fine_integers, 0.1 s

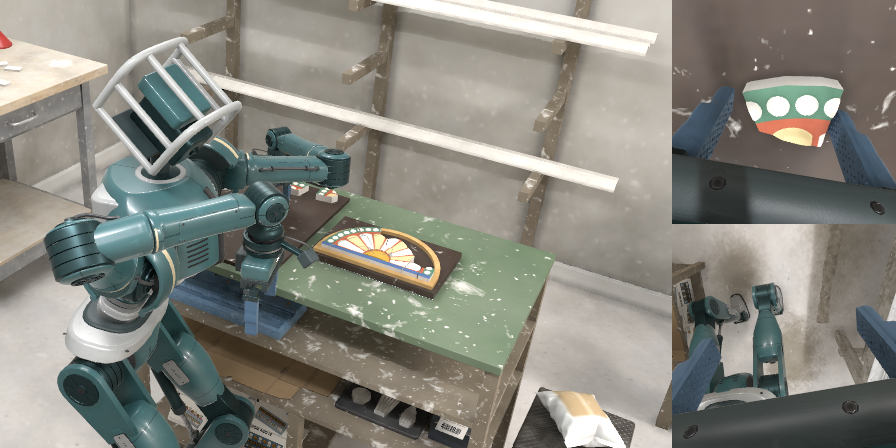R 321 -265 1137, 0 0 -100, 0 -100 0, 110. L 125 607 855, 0 0 -100, 44 90 0, 77. Base. Camera 606 -1356 1965, -13 86 -50, 98 20 8
32137,-26454,113701,-31404,1,-9,11000,12486,60680,85478,7121,30589,-10,7738,0,0,0

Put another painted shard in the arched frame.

32139,-26451,113699,-31405,1,-7,11000,12485,60671,85499,7254,30556,-12,5638,-1,-18,0
